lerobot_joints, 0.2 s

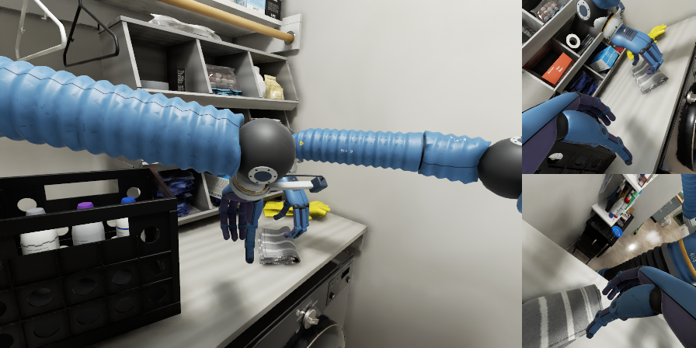R joints 108 10 -98 77 -64 104 27, 730 105 111, 25 23 -94, -72 -60 -34, 56, tips 15 6 144, 23 77 142, 6 78 142, -11 79 137. L joints 139 52 -113 140 80 -90 105, 489 205 173, 8 3 -100, -93 -37 -9, 58, tips 15 -5 144, 23 -77 142, 6 -78 142, -11 -78 137. Torso joints 460. Camera 26 175 432, 97 1 -24, 2 -100 5
{"right_j1.pos": 107.9, "right_j2.pos": 9.8, "right_j3.pos": -98.5, "right_j4.pos": 77.4, "right_j5.pos": -63.7, "right_j6.pos": 103.7, "right_j7.pos": 27.0, "right_grip.pos": 49, "right_thumb_x.pos": 14.9, "right_thumb_y.pos": 5.8, "right_thumb_z.pos": 143.8, "right_index_x.pos": 22.7, "right_index_y.pos": 76.8, "right_index_z.pos": 142.0, "right_middle_x.pos": 5.7, "right_middle_y.pos": 77.6, "right_middle_z.pos": 142.1, "right_ring_x.pos": -10.6, "right_ring_y.pos": 78.9, "right_ring_z.pos": 137.2, "left_j1.pos": 138.7, "left_j2.pos": 51.5, "left_j3.pos": -113.2, "left_j4.pos": 140.3, "left_j5.pos": 80.2, "left_j6.pos": -89.7, "left_j7.pos": 105.4, "left_grip.pos": 50, "left_thumb_x.pos": 15.0, "left_thumb_y.pos": -4.7, "left_thumb_z.pos": 143.6, "left_index_x.pos": 22.6, "left_index_y.pos": -77.4, "left_index_z.pos": 142.1, "left_middle_x.pos": 6.3, "left_middle_y.pos": -77.7, "left_middle_z.pos": 141.7, "left_ring_x.pos": -10.7, "left_ring_y.pos": -78.5, "left_ring_z.pos": 137.3, "t1.pos": 459.7}

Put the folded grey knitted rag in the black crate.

{"right_j1.pos": 107.8, "right_j2.pos": 10.2, "right_j3.pos": -98.4, "right_j4.pos": 77.4, "right_j5.pos": -68.8, "right_j6.pos": 104.6, "right_j7.pos": 11.6, "right_grip.pos": 49, "right_thumb_x.pos": 14.8, "right_thumb_y.pos": 5.1, "right_thumb_z.pos": 143.7, "right_index_x.pos": 22.7, "right_index_y.pos": 77.9, "right_index_z.pos": 141.8, "right_middle_x.pos": 5.7, "right_middle_y.pos": 78.1, "right_middle_z.pos": 142.8, "right_ring_x.pos": -10.6, "right_ring_y.pos": 78.4, "right_ring_z.pos": 137.2, "left_j1.pos": 138.7, "left_j2.pos": 51.5, "left_j3.pos": -113.2, "left_j4.pos": 140.3, "left_j5.pos": 80.1, "left_j6.pos": -89.7, "left_j7.pos": 105.4, "left_grip.pos": 50, "left_thumb_x.pos": 15.1, "left_thumb_y.pos": -5.0, "left_thumb_z.pos": 143.1, "left_index_x.pos": 22.5, "left_index_y.pos": -77.2, "left_index_z.pos": 142.0, "left_middle_x.pos": 6.2, "left_middle_y.pos": -77.7, "left_middle_z.pos": 141.7, "left_ring_x.pos": -10.7, "left_ring_y.pos": -78.6, "left_ring_z.pos": 137.4, "t1.pos": 459.8}
